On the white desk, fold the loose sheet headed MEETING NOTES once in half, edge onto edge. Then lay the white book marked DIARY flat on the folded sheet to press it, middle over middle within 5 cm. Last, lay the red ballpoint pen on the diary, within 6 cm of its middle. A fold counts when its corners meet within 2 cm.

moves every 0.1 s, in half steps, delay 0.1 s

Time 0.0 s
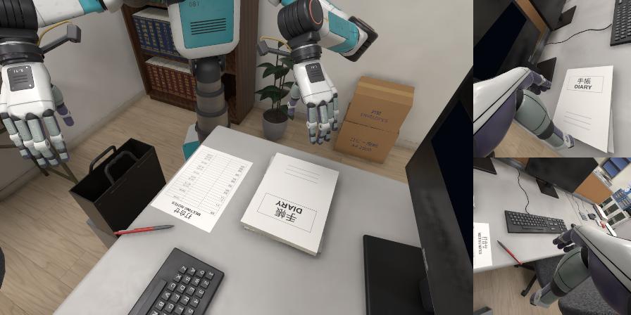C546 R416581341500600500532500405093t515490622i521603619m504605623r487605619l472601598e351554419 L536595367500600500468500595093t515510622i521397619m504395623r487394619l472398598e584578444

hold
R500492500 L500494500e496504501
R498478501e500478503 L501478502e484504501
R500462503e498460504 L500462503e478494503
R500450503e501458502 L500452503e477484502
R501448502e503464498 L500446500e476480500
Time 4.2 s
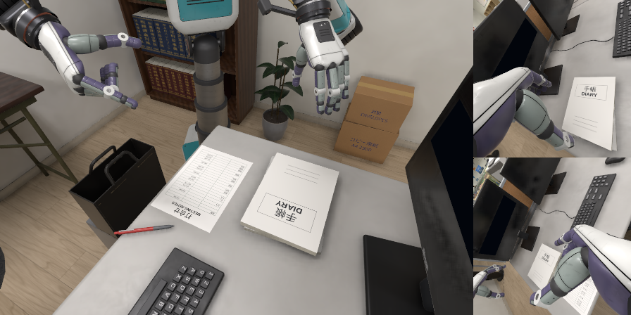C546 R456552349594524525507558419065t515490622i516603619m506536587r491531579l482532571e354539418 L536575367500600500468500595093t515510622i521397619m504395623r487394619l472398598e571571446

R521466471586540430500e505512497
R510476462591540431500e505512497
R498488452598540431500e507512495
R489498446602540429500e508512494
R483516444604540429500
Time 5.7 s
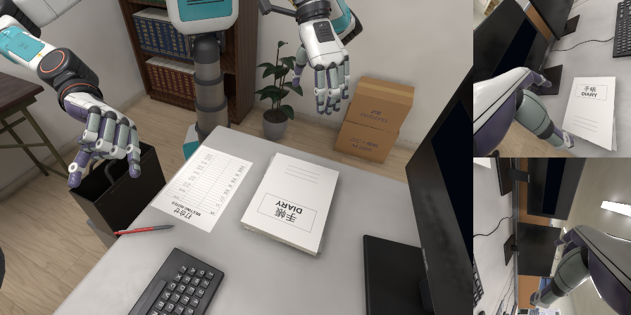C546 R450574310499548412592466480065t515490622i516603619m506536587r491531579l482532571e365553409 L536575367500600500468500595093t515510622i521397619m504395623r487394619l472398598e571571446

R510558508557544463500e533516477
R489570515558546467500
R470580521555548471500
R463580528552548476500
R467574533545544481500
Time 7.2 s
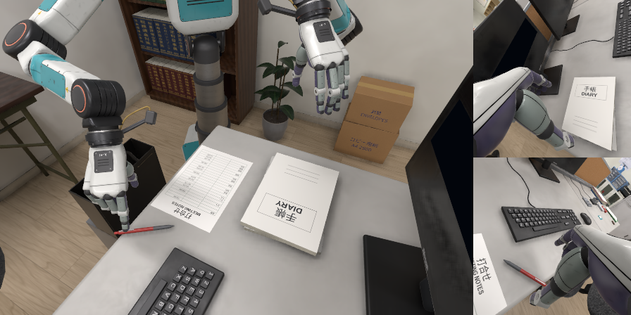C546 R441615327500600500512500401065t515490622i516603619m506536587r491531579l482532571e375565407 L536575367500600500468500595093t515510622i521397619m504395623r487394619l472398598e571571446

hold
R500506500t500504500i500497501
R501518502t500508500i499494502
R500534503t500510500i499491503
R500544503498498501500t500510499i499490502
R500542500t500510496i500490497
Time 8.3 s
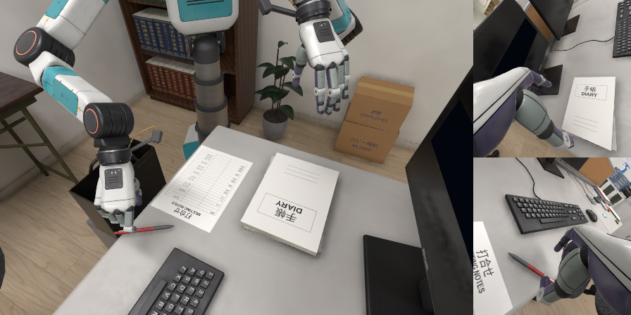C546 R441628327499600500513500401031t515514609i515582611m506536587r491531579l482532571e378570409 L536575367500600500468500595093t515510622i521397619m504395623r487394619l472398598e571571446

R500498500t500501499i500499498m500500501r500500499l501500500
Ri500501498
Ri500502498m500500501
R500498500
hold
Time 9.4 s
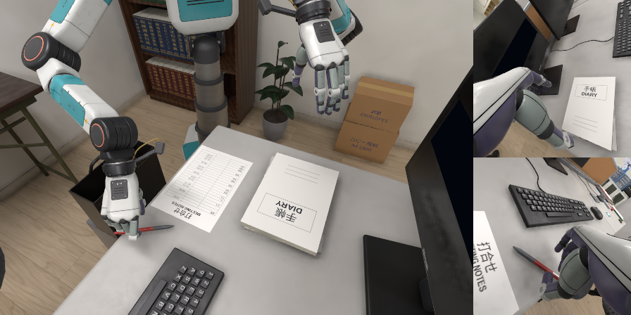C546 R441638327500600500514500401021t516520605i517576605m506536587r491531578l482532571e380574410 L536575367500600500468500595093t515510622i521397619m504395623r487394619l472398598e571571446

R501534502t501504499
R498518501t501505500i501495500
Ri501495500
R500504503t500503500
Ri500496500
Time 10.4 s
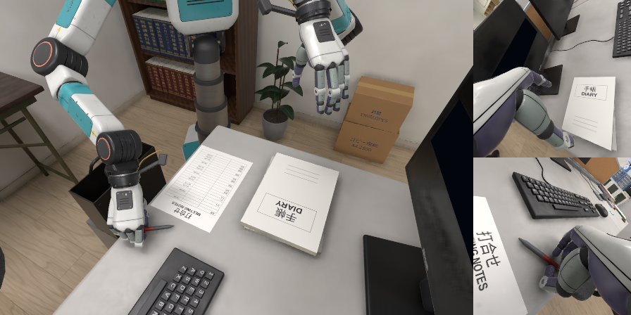C546 R441645327500600499514499401005t517530604i518564604m506536587r491531578l482532571e383577411 L536575367500600500468500595093t515510622i521397619m504395623r487394619l472398598e571571446

Rt500503500i500496500
Rt500503500i500496500
Rt500503500i500496500
Rt500503500i500496499
Rt501503500i501496499
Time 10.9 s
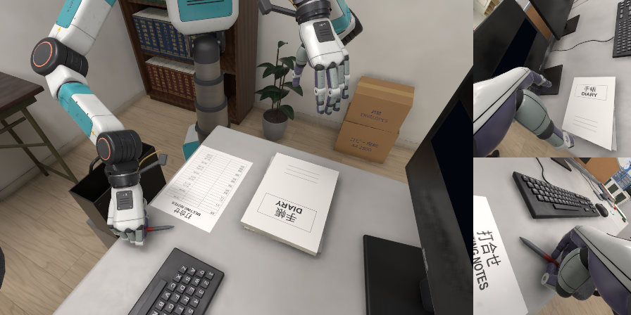C546 R441645327500600499514500401000t517535604i519558604m506536587r491531578l482532571e383577411 L536575367500600500468500595093t515510622i521397619m504395623r487394619l472398598e571571446

Rt500500499i500499499m500500499
Rt501502498i501497498m500499497r500499497l501500498
R500500500m500498496r500499496l501499497
R500492500t501503499i501496499m500498496r500499496l502499496
R501480502t500503499m500498496r500499496l502499496
R506458501500504500500i500496498m500499496r500499496
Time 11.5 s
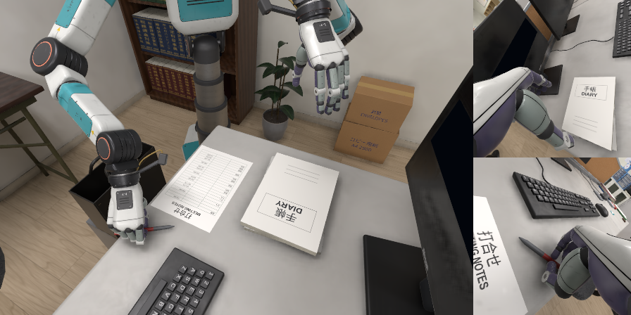C546 R441644327500600500514500401000t518537603i520556603m506534583r491530575l483531567e383577411 L536575367500600500468500595093t515510622i521397619m504395623r487394619l472398598e571571446

R508440501500510500500t500505498i501495498m501499496r500499496l501500497
R519452503500518500500t500505497i501495497m501499496r500499496l501500497
R529478507500526500500t500506497i501494497m500499496r500499496l501500497e525508490
R533492506500530500500t500507496m500499496r500499496l501500497
R535496508500530500500m500499496r500499496l501500497
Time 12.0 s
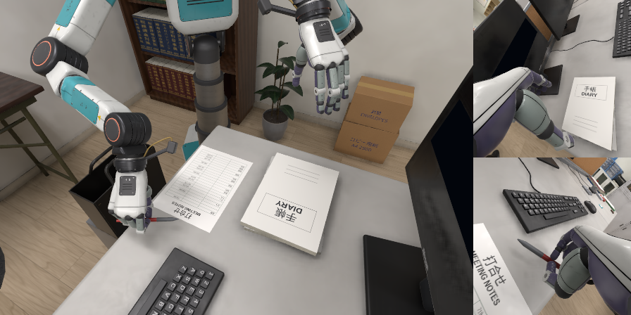C546 R446634328500600499498499400000t518537604i520555603m507532577r492529570l483530561e384576409 L536575367500600500468500595093t515510622i521397619m504395623r487394619l472398598e571571446

R533498509500530500500i501494496m500500496r500499496
R533500506500530500500
R535500508500530500500m500500497r500500497l500501498
R533504509501530502500
R531516505501528502500
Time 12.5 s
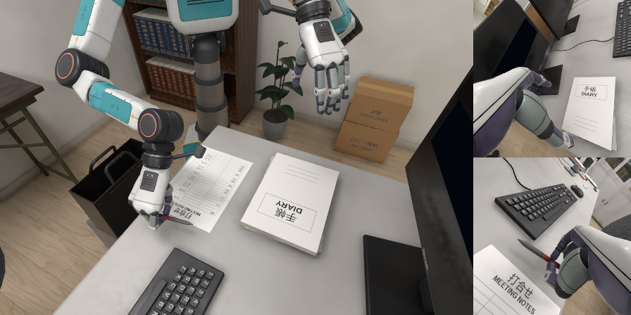C546 R455634330500600500469500405000t518538604i520555603m507532571r492528566l483531557e397582407 L536575367500600500468500595093t515510622i521397619m504395623r487394619l472398598e571571446

R528528505498522501500m500500499r500501498
R515538504498512501500
R504542502500504500500
R500530500
R500516500
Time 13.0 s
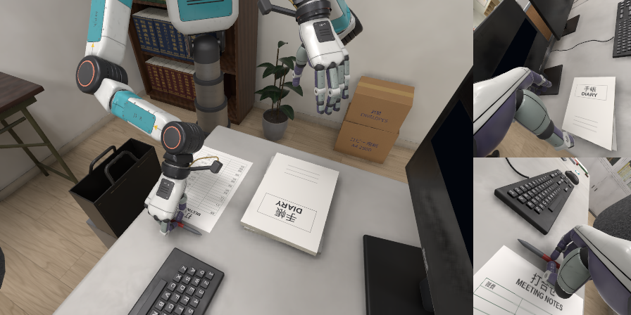C546 R460644331500600500456500410000t518538604i520555603m507532570r492529564l483531557e408586408 L536575367500600500468500595093t515510622i521397619m504395623r487394619l472398598e571571446

hold
R500502503
hold
hold
Rt500504498i500497499
Rt500500501i500500501r500500499
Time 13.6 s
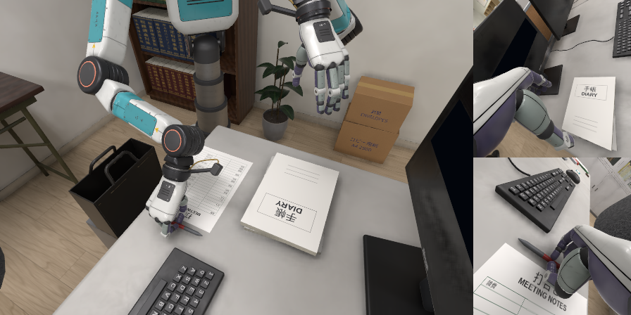C546 R460645331500600500456500410000t518538604i520555603m507532570r492529564l483531557e408587408 L536575367500600500468500595093t515510622i521397619m504395623r487394619l472398598e571571446

Rt500499500i500501500r500500499
Rr499500500
Rt500498500i500501500r499500500
Ri500501500r500501500
R500500500t500494500i500505501m500500501r500500501l500500501
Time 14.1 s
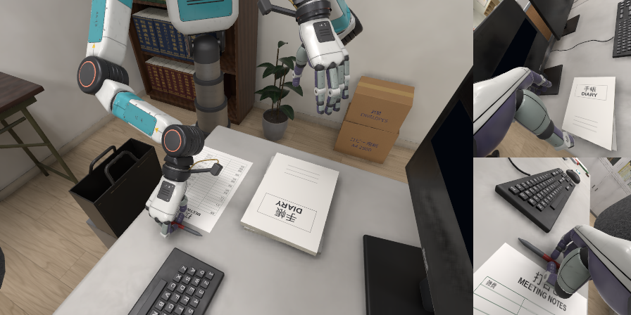C546 R460645331500600500456500410000t518536604i519557603m507532570r492529564l483531557e408587408 L536575367500600500468500595093t515510622i521397619m504395623r487394619l472398598e571571446

Rt499491501i498511502m500501508r500500505l500500502
Rt500490500i498513502m500502509r500499506l500500505
Rt500493501m499503510r499502509l500501510
Rt500497499i499506500m499503509r499502508l500501507
Rt500500499i499504500r499502505l499501505
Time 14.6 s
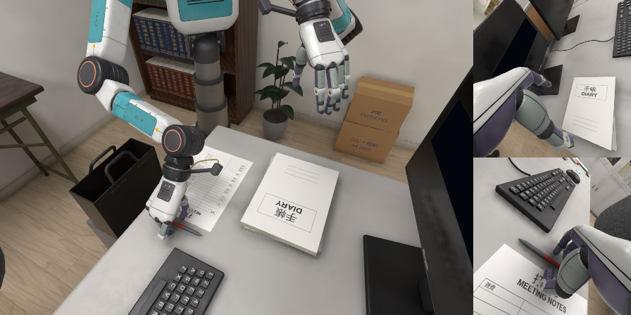C546 R460645331500600500456500410013t517525605i518570605m506534581r492530573l482531564e408587408 L536575367500600500468500595093t515510622i521397619m504395623r487394619l472398598e571571446

R500490500r500501503l500501502
R500472500i499501500m500501502l500500505
R500452500i500498500l500500504e488486489
R498436501l500500502e484482484
R500434500l500501501e488484486
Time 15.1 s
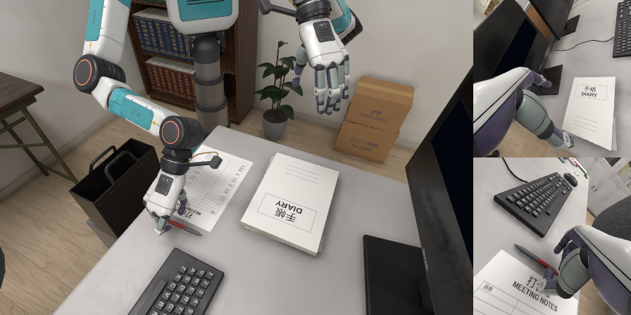C546 R460637331500600499456499410014t517525604i517572605m506536586r491531578l482532570e407586407 L536575367500600500468500595093t515510622i521397619m504395623r487394619l472398598e571571446

R501448502e495488489
R500466500i500499500e497490492
R500484500
R500496500
hold
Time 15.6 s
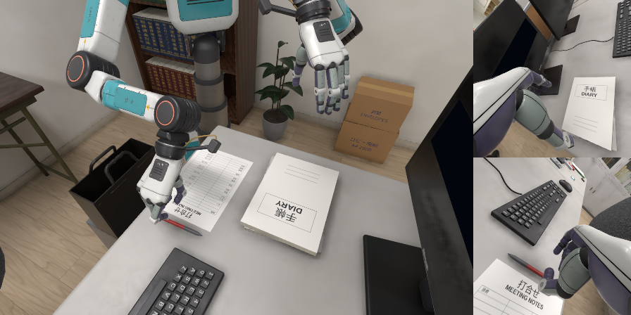C546 R460627331500600500456500410013t517525604i517571605m506536586r491531578l482533570e405582404 L536575367500600500468500595093t515510622i521397619m504395623r487394619l472398598e571570446

hold
hold
hold
R498500501
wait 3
Rt504502502i500502501m500501502
Rt525514504i498520507m499509515r499503505l500500502
Rt543533497i501542505m497545536r497522530l498505514
Rt544549483i508558490m497586526r491570538l487535531
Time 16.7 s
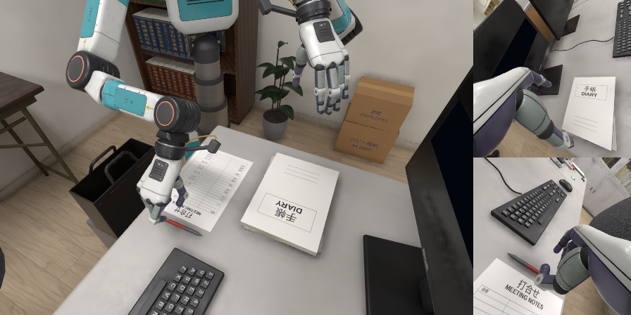C546 R460628331500600500456500410015t533532608i516582611m505541596r491533582l482533572e405583405 L536575367500600500468500595093t515510622i521397619m504395623r487394619l472398598e571570446

Rt523557471i509545484m499595498r493596514l479572520
Rt497549471i508524486m501564481r495584485l480576497
Ri504509492l488548485
Ri502505495m501510491l498521484
Rt493505498i501504496m500507493r500506494l501508492
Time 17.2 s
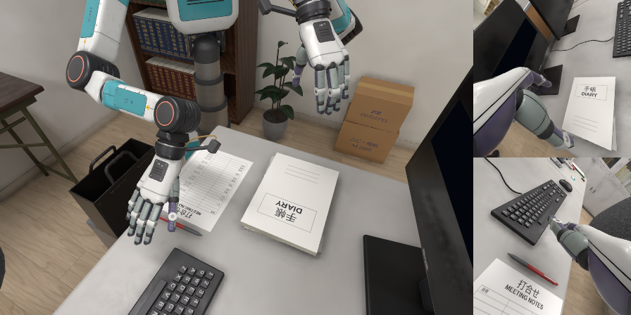C546 R460628331500600500456500410023t561601575i526637596m504643604r483638597l459614588e405583405 L536575367500600500468500595093t515510622i521397619m504395623r487394619l472398598e571570446

R497500507500496500500t496501500m500506494 L494506509498504501500t500497500i500503501m500503500r500504500l500502501
R491502519497488500500 L482520523497510500500t500493500i500506502m500507500r500507500l500505503
R483504529496480498500t499500501l500501499 L470534538494518499500t500490500i500509503m500510500r500509500l500507504
R478504535493472497500t498501500r500501499 L460546550493524500500t500489500i500510503m500511500r500510500l500506503
R476504539493468497500t499501500m500501499r499500500 L452552558493528500500t500489500i500510502m500511500r500511500l501507503
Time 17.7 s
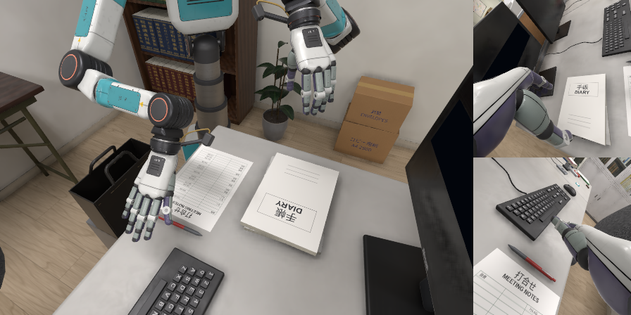C546 R457628335501600497467498406027t557603575i527640593m504650597r483642592l460620581e399583407 L531581373500600497478503598083t515501622i521404621m504403623r488403620l472404602e572574451

R475506542495466496500t501500500 L451556559493528500500t500489500i500510501m500511500r500511500l501508503
R474506540495466496500t500500499 L452556558492528503500t500490500i500511501m500511500r500511500l500509503
R474506536493468497500t499500500 L452556558492528503500t500493500i500511500m500511500r500511500l500509503
R474506533493468497500 L454556559493528500500t500494500i500505500m500505500r500504500l500509502
R473508531495466496500r501500500e436460523 L452556558493528500500t500495500i500502500m500505500r500504500l500503501
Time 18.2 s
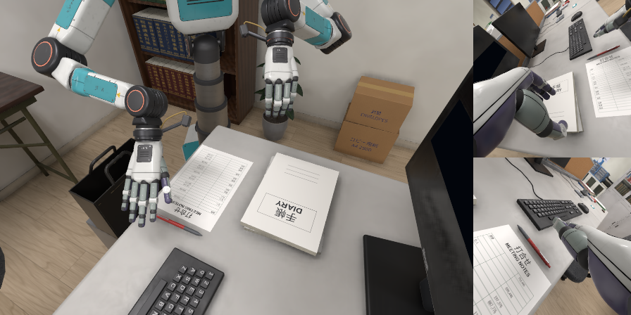C546 R450630345505600492498492400026t555604574i527640593m504651596r482642592l460620581e379579417 L517597389498599490505510599051t515487622i521421623m504421623r488420620l472417606e575583470

R472508529495466496500 L452554558492528503500t500498500i500501500m500501500r500503500l500503501
R472506527493468497500 L452556558492528503500t500496499i500507499m500504499
R475508527493468497500 L456556560491528501500t500503500i500501500m500501500l501500500
R476508524495468496500 L461554564487526502500t499500500i500501500l500501500
R473508521495468496500 L471550564482522505500t500497499i500501500m500501500
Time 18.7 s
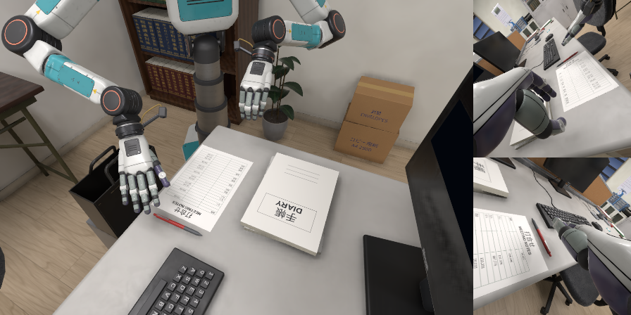C546 R443632353511599488530485406027t555604574i527640593m504651596r483642592l460620581e363568423 L504612405493598482532519593044t515483622i521424623m504424623r488423620l473421607e576586488

R475506520493466497500 L486544561477516509500t501483496i500509499m500505499l500501500
R475506517493466497500 L500534559474510511500t500498500i500499500m500499500
R477508516495468496500 L509526552472506512500m500498500
R479508515495468496500 L513522547471504515500
R479508512495466496500 L515518543471502515500
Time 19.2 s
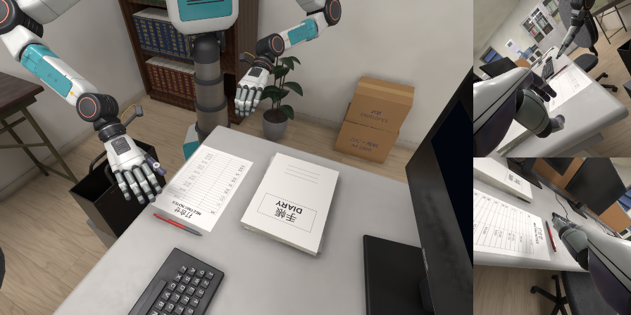C546 R437635358517598487558479421027t555604574i527640593m504651596r483642592l460620581e355557426 L502622420481590461539543581040t515479622i521425623m504424623r488423620l472422607e579581514

R481506511493468497500 L516518537471502515500
R484506509493472497500 L515520531475500513500t500501500
R486510508496472498500 L514522527475498510500
R483514504496470498500 L514530520474498511500
R482524505494470499500e515480465 L509540513473500514500e379536543
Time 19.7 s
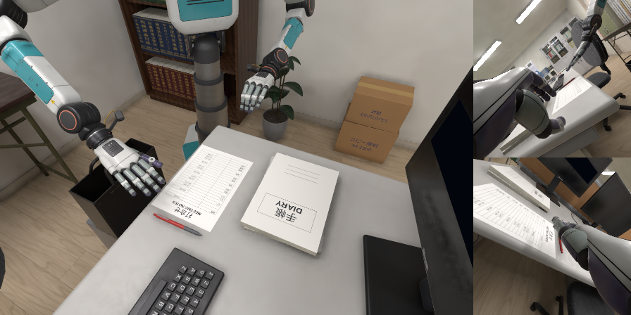C546 R433637360524596487578473443027t555604574i527640593m504651596r483642592l460620581e354546420 L506627429470574440533567566042t515481622i521424623m504424623r488423620l473422607e562580542

R486544508496474498500 L500548500473500514500e386548509
R493560507499482498500 L492552486475498513500e409552478
R498556501 L491544480479498512500e439544465
R500540500500498500500 L493532483486500508500e463532468
R500520503 L494516492492500503500
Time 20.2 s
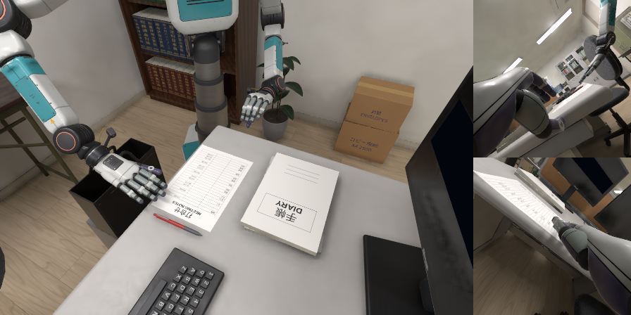C546 R430650361527596489586471458027t555604574i527640593m504651596r483642592l460620581e360549414 L505639427463554425524584549042t515481622i521424623m504424623r488423620l473422607e535592543

hold
L500500500
hold
R500502500
R500512500
R502522499
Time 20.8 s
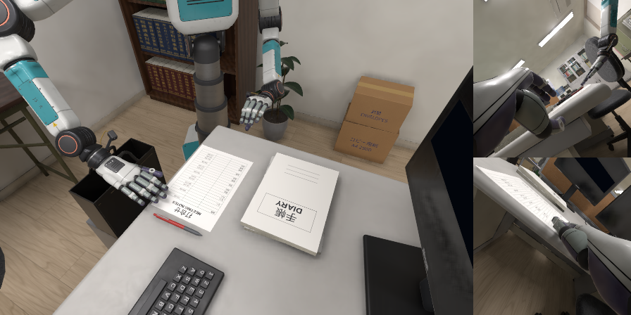C546 R430651362527596489586471458027t555604574i527640593m504651596r483642592l460620581e361551413 L504640426463553424523585547042t515481622i521424623m504424623r488423620l473422607e532594540

R500522500
R501516504
R506508515
R512506528
R519504541r500499501
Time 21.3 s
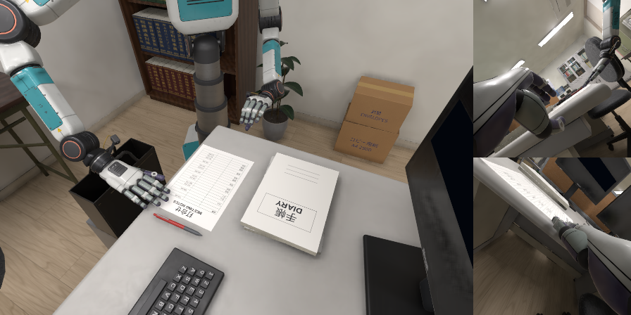C546 R431656363528595488586470458028t555604574i527641591m504652594r483643591l460620581e362555414 L504640426463553424523585547042t515481622i521424623m504424623r488423620l473422607e532594540

R524504552m501498502r500498501
R525504556i500498502
R525504556m501496504r500498502
R525504556m501495505r499498503
R526504558r499497504
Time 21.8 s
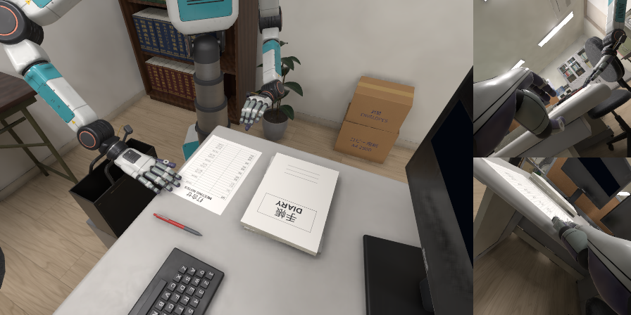C546 R437656375528595488586469458027t555604574i527641591m504652594r483642591l460620581e359558421 L504640426463553424523585547042t515481622i521424623m504424623r488423620l473422607e532594540

R526504558i501498502m501495506r500498503
R526506558i501498502m501495506
R526506558m501495506
R525506556
R518506546m501495506r500498503
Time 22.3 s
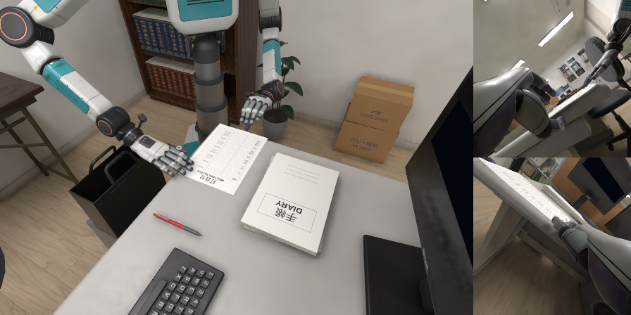C546 R445655390529595488585469458026t555604574i526640592m504650595r482642592l460620581e356565434 L504640426463553424523585547042t515481622i521424623m504424623r488423620l473422607e532594540

R512506535
R507506520m501495507
Rr500498502
Ri501499502r500499501
Rm501493507
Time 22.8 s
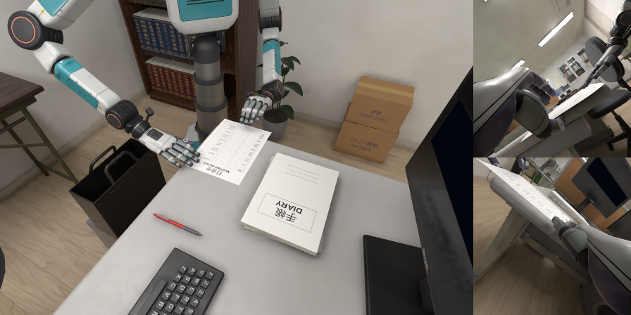C546 R448655397529595487585468458026t555604574i527640592m504650596r482642593l460620581e355569441 L504640426463553424523585547042t515481622i521424623m504424623r488423620l473422607e532594540

Rm501493508r500499500
Ri501499501m501494507r500499500
Rm502495506
Rm502496505r500498501
Ri500499501 Lt501492500i500507500m500509500r500508500l500510501
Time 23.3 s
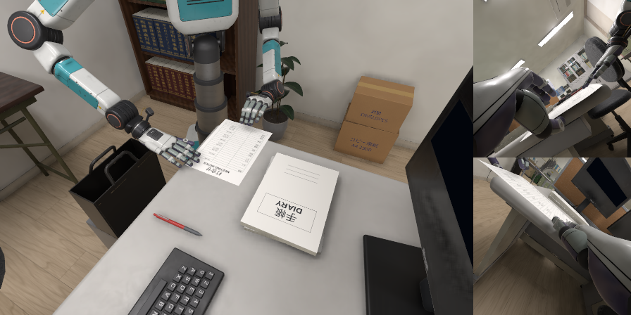C546 R448655397529595487585468458026t555604574i527640592m504650596r482641592l460620581e355569441 L504640426463553424523585547042t515481622i521424623m504424623r488423620l473422607e532594540

Rr500498502 Lt502480500i501507500m499507501r500510500l500511501
Rm501495506 Lt503480500i501508500m499507501r500509500
Rm501494506 Lt502485499i500509499m500507501
Li500510499m500507501
Ri499499501m501495505 Li499510498m500507500
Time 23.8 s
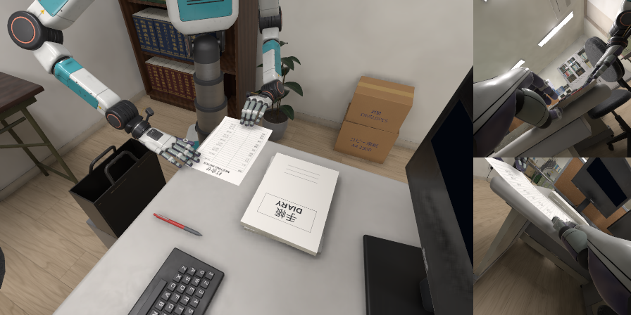C546 R448655397529595487585468458026t555604574i528640592m505651596r482641592l460620581e355569441 L504640426463553424523585547010t518460622i522435622m504434624r488434620l472433608e532594540

Rm501493507r500499503 Lt500499500i499511498m500509499
Ri499500501 Li499511497
Rr501498503
Rm501493508
Rr501498502 Li500505498
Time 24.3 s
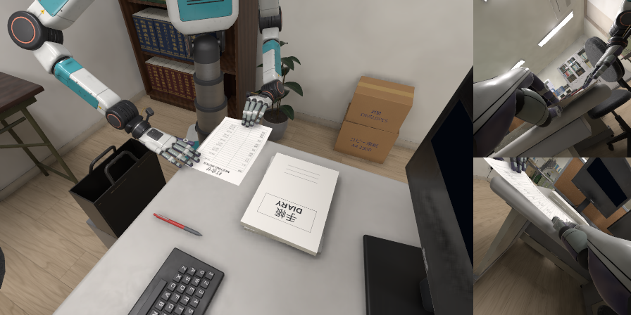C546 R448655397529595487585468459026t555604574i527640592m505650596r482641593l460620581e355569441 L504640426463553424523585547000t517460622i521447621m504444623r488434620l472433608e532594540

hold
Rm501493508
Ri499500500
L499498498502500499500
Ri500500499 L498488497508502497500
L497474492515502494500
